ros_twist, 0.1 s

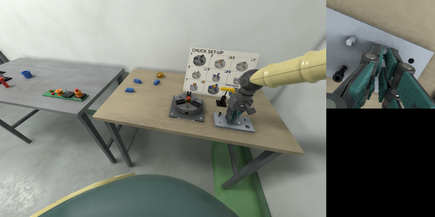R 662 89 44, 0 0 -100, -61 79 0, 7. Base. Head 44 44. Camera 110 57 523, 52 50 -69, 69 -72 0

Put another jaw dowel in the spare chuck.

twist: {linear: {x: -0.007, y: 0.007, z: 0.120}, angular: {x: 0.00, y: 0.00, z: 0.00}}
gripper: {position: 0.000}
cmd_vel: {linear: {x: 0.000, y: 0.000}, angular: {z: 0.00}}
head: {pan: 0.00, tilt: 0.00}
